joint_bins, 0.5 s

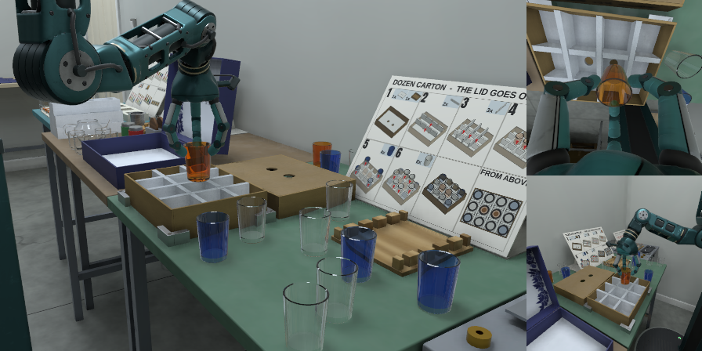R joints -7 -11 122 27 -82 138, 350 84 145, 0 -1 -100, -61 -79 1, 47, tips 0 -32 152, 28 16 152, -28 16 152. Torso joints 823. Base. Camera -238 -671 363, 69 67 -28, 70 -72 0

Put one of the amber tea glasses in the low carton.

127 128 125 128 131 127 57 128 128 128 129 127 129 127 127 128 128 128 128 128
